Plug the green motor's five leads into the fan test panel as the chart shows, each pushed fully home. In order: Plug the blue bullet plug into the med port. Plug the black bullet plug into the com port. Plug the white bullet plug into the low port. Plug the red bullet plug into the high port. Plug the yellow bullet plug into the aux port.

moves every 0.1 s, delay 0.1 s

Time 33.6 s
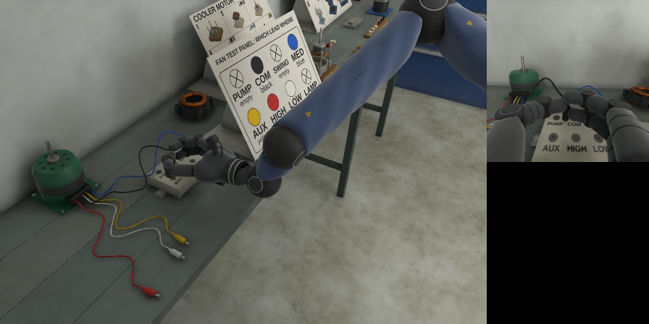C539 R453659459415506553553503585000t500487659i515502659m485511660e599582478

R491503514503499505500e496501497
R491503510e497505500
R493502506e498507502
R495500502e497507501
R498499500e498504500
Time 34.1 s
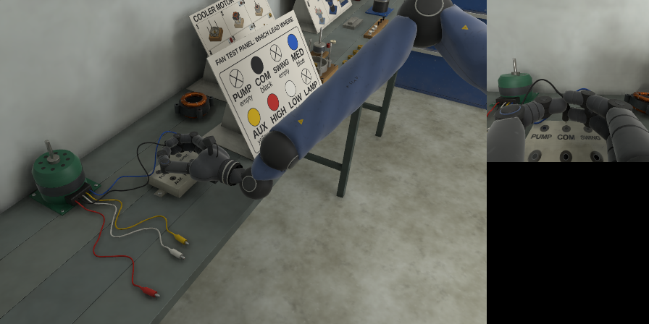C539 R449661465415501553553503585000t500487660i515502659m485511660e599585479

hold
hold
hold
hold
R501501499501500496500e503512508
R502503499502500492500e508520515
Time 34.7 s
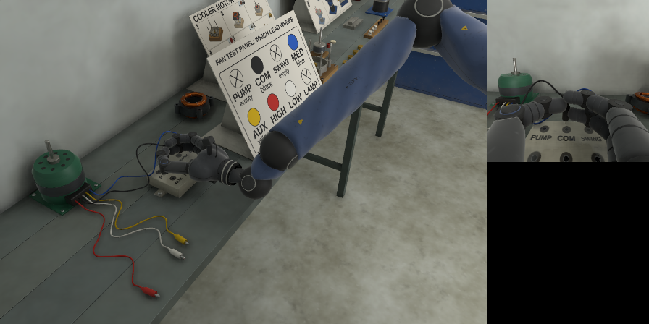C539 R449661465415502552552503585000t500487660i515502659m485511660e600586481

R502504501501500493500
R500502499
R500503498
R501504498
R501505499
